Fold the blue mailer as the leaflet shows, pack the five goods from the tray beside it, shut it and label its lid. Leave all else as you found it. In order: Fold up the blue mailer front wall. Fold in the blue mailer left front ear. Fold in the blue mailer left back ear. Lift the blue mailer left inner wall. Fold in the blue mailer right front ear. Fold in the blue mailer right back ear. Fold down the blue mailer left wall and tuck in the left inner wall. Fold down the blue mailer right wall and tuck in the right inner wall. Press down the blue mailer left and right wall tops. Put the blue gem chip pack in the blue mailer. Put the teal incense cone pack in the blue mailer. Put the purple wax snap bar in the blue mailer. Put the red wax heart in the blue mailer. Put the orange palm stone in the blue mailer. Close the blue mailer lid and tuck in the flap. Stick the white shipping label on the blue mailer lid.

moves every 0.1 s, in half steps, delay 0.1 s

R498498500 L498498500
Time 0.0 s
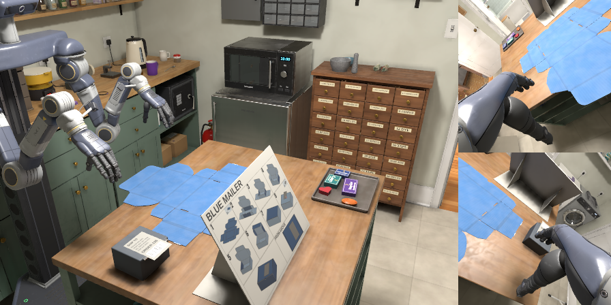C526 R398640517499600500588501453096t515488623i521606624m504606625r487607622l472604602e327649533 L418650640500600500412500547096t515512623i521394624m504394625r487393622l472396602e361666655

R498494500 L498494500
R498480500e502480500 L498480500e502482500
R498462502e500464500 L498462502e500464500
R496452502e500454500 L498452502e502454500
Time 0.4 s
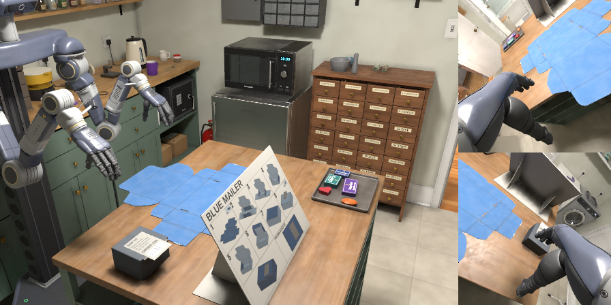C526 R398637517499600500588501453096t515488623i521606624m504606625r487607622l472604602e327647533 L418647640500600500412500547096t515512623i521394624m504394625r487393622l472396602e362664655

R496452502e502454498 L496452502e504456498
R498458500e500458500 L496458500e500458500
R498470500e496466502 L498470500e490466500
hold
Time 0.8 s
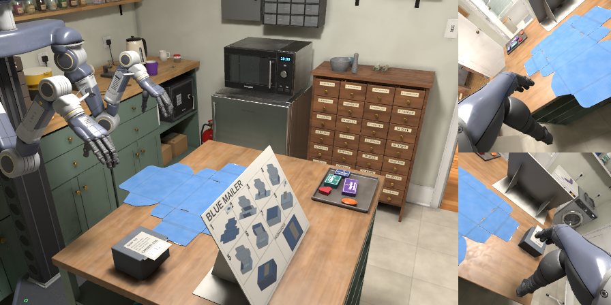C526 R398628518499600500588501453096t515488623i521606624m504606625r487607622l472604602e328638532 L418637640500600500412500547096t515512623i521394624m504394625r487393622l472396602e362655655

hold
hold
hold
hold
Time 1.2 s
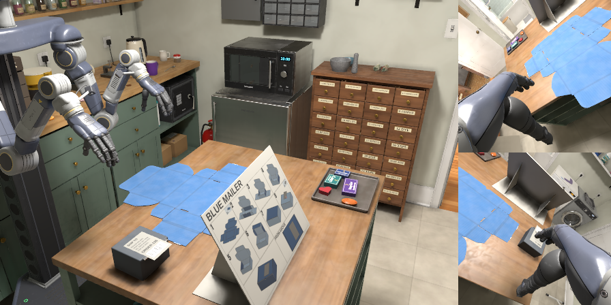C526 R398627518499600500588501453096t515488623i521606624m504606625r487607622l472604602e327636533 L418637640500600500412500547096t515512623i521394624m504394625r487393622l472396602e361653655

hold
Ri499500500m500492500r500498500
Ri497500500m500470494r500475500l501490505
Ri495500500m501447474r501445484l504460505
Ri495500500m502448453r502440459l507438484
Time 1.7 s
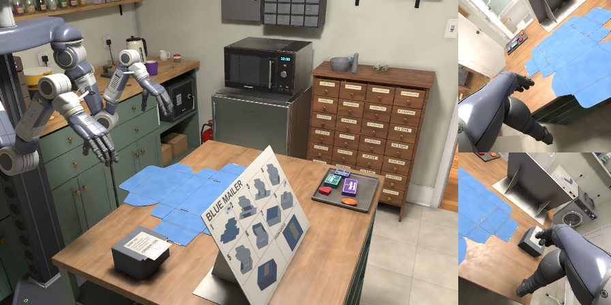C526 R398627518499600500588501453087t515488623i518605624m504575618r488579621l473591608e327636533 L418637640500600500412500547096t515512623i521394624m504394625r487393622l472396602e361653655

Rm502469457r503461446l506447457
Rr501487461l503474456
Rr501499483l500497472
Rm500500497r500500495l500500493
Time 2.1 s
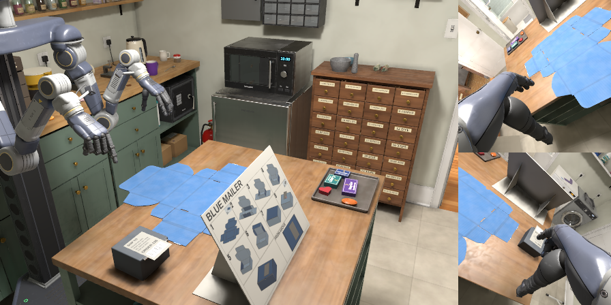C526 R398627518499600500588501453072t515488623i515605624m506544576r490540568l478538564e327636533 L418637640500600500412500547096t515512623i521394624m504394625r487393622l472396602e361652655

Rm500500499l501500498
Rr500500499l501500498 Li499500500m500505500r500501500
Li497500500m500529496r500518501l500505503
Li495500500m501554477r501547490l503533506
Li495500500m502553460r502563461l507560489
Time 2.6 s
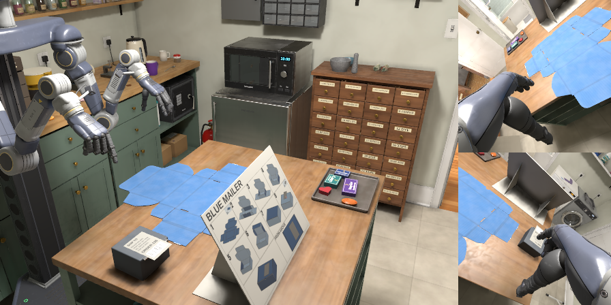C526 R398627518499600500588501453072t515488623i515605624m506544575r490540566l479538561e327636533 L418637640500600500412500547096t515512623i520394624m504403625r487397622l472396603e361652655

Lm502532455r502545449l507558460
Lr501519456l502531454
Lm500501489r501503480l501507471
Lm500501496r501501494l500499489
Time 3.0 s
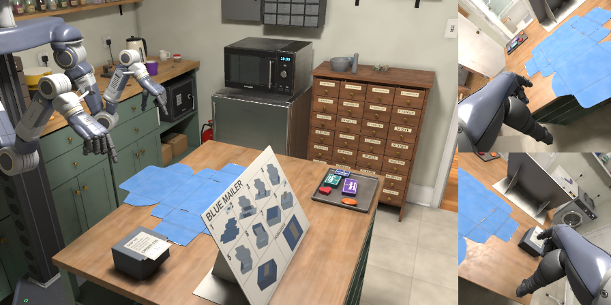C526 R398627518499600500588501453072t515488623i515605624m506544575r490540566l479539560e327636533 L418637640500600500411500547072t515512623i515395624m506456578r489459573l478463572e361652655

Lr500500498l500500496
Ll500499497
hold
Rt500501500i500498501 Lt500499500i500502501l501500499
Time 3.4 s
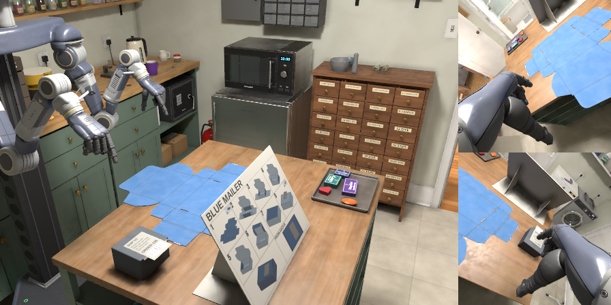C526 R398627518499600500588501453072t515488623i515605624m506544575r490540566l479539560e327636533 L418637640500600500412500547072t515512623i515395624m506457574r490460567l478461560e361652655

R472510496500504500500t500505502i500493502 L486506476502510498500t500495502i500507502
R432526489502510502500t500504501 L467516439504524498500t500496501
R406536482502512502500t500507502i500494502 L453524417504534498500t500493502i500506502
R400540478502514502500t500516503i500487503m500500497r500500498l500501498 L449524413504538498500t500484503i500513503m500500498r500500498l500499498
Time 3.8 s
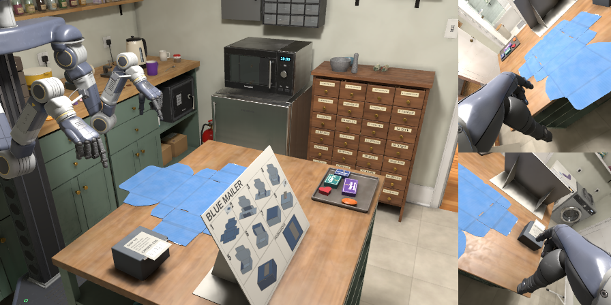C526 R386632515498600501586502448064t515492624i515599626m506544575r490540566l479539560e319642535 L413640629501600502420500560064t515508624i515401626m506457574r490460566l479461560e355654654

R400542478502514504500t500506501i500495501m500500499r500500499l500501499 L449524415504538498500t500494501i500505501m500500499r500500499l500499500
R404542480504514504500t500513502i500487502m500500498r500500498l500501498 L453524417504536498500t500487502i500513502m500500498r500500498l500499498
R406540478504514504500t501522501i501478500m500500497r500500497l500500497 L455524417504536498500t501478501i501523500m500500497r500500497l501500497
R404540476502514504500t501531499i502471497 L457524415502536498500t501468499i502529497l501499497
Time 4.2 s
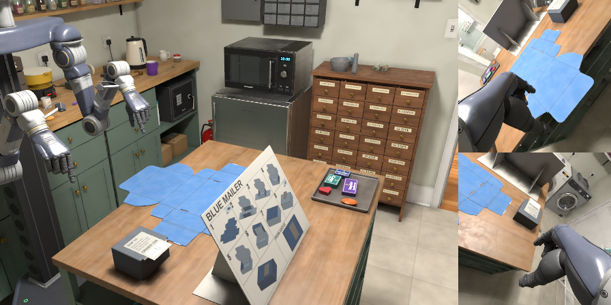C526 R368640511497600503580504440045t515504627i515585628m506544573r490540564l479540558e308649540 L404645613503600505437498577045t515496627i515415628m506457572r490460565l478460558e350655654

R404540476502514504500m500500497r500500497l501501498 L457524415502536498500t501475498m500500497r500500497l501499498
R404538476502514504500t499489497i499515496m500500504r500500502l500500502 L457524417504538496500t499511497i499484497m500500504r500500502l500501503
R404536478502514504500t499472498i498532499m500499504r500500502l500500502 L459524419504538496500t499529498i498467499m500501503r500499503
R404534480502514504500t499467499i498535500 L459524419502536498500t499534499i498465500
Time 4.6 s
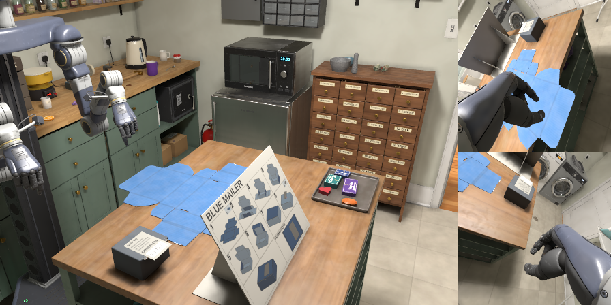C526 R347649506495600505573507432020t515522626i516571626m506544572r490540563l479540557e295655550 L395651594507599507461496592020t515478626i516429626m506457572r490460563l479460557e349656652

R406534482502514504500m500500501r500500502l500500502 L457524419502536498500i499481499m500500501r500500502
R406538480502514504500r500500502 L455526417504536498500m500499501
R406540480502514502500r500500502 L455526417504536498500
R408542480502514502500 L455524415502536498500
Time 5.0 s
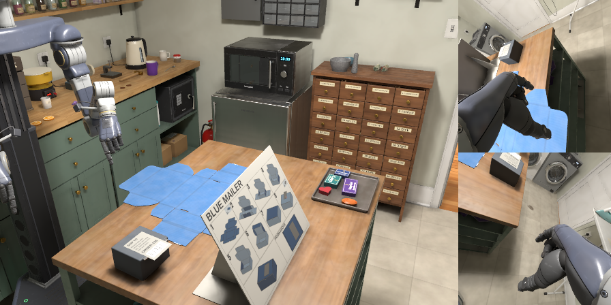C526 R326657502494600507565510425061t515495625i515598626m506543574r490540565l478540559e287657562 L386656576510599509488493599061t515505625i515402626m506457574r490460566l478461559e352655648

R408542482502514504500 L455526417502536498500
R406542486502514504500 L453530419502538498500
R430530493502510502500 L453528417502538498500
R468512497500504502500 L453524415504536498500
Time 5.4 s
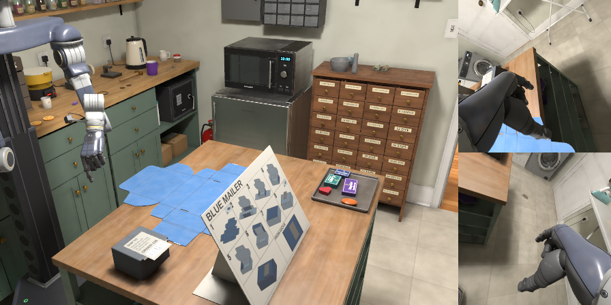C526 R305667498493599510557512419061t515495625i515598626m506543574r490540566l478540560e284657574 L375663555515599508519489598061t515505625i515402626m506456574r490460566l478461559e359650638

L467516437502526498500
L486504474
L498498498498502500500
hold
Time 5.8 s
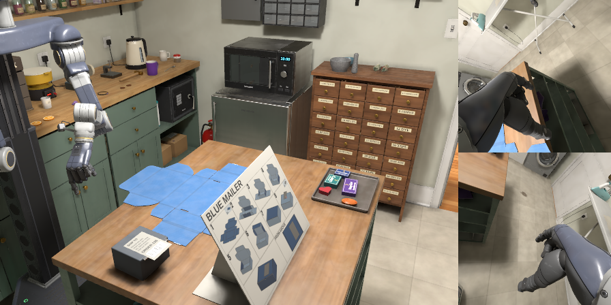C526 R305667497492599510556513418061t515495625i515598626m506543574r490540566l478540560e284657574 L371666546517598508530487594061t515505625i515402626m506456574r490460566l478461559e361648633

hold
hold
hold
L500498504
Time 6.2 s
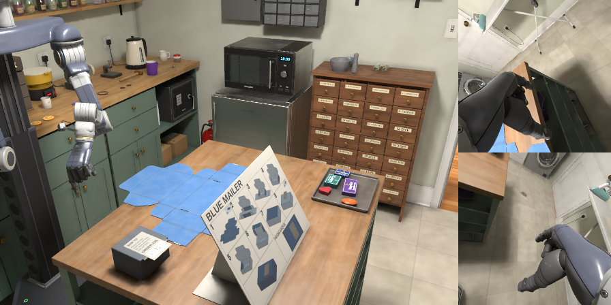C526 R304667498492599510556513418061t515495625i515598626m506543574r490540566l478540560e284657574 L371666547517598508530488594061t515505625i515402626m506456574r490460566l478461559e361648633

hold
hold
hold
hold
B502502502
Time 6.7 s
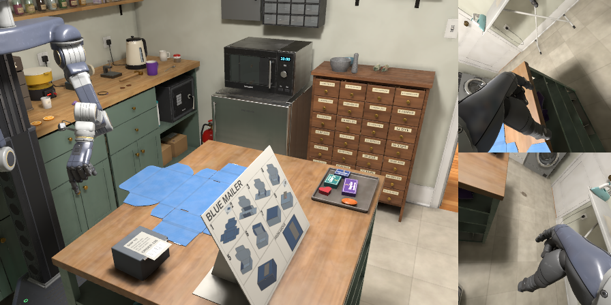C526 R305667498492599510556513418061t515495625i515598626m506543574r490540566l478540560e284657574 L371665547517598508530488594061t515505625i515402626m506456574r490460566l478461559e361648633

B507509507
B514518513
B521526520
B527534526
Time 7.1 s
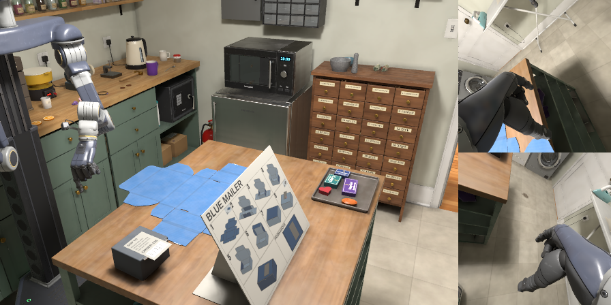C526 R310667499493599510558513420061t515495625i515598626m506543574r490540566l478540560e290657576 L376665550517598508528487595061t515505625i515402626m506456574r490460566l478461559e365648636

B532541531
B535546534
B537549537
B539551539
